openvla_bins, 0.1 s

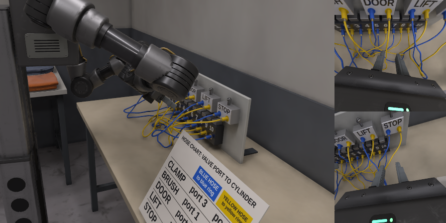R 15 -30 1231, 68 50 53, 40 35 -85, 30. L -17 -99 1451, 47 79 39, 15 37 -92, 30. Base. Camera 687, 3 -93 -37

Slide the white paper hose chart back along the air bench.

128 128 128 128 128 128 70 128 128 128 128 128 128 69 113 128 116
